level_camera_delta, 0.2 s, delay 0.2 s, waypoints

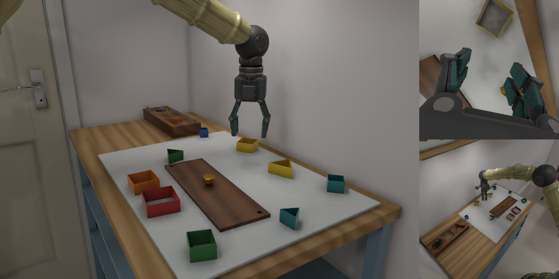R 106 260 845, 0 100 0, 97 0 -23, 69. Base. Camera 358, -1 32 95, 100 2 0

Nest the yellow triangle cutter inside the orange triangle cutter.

R560510430500495499500 B500500500
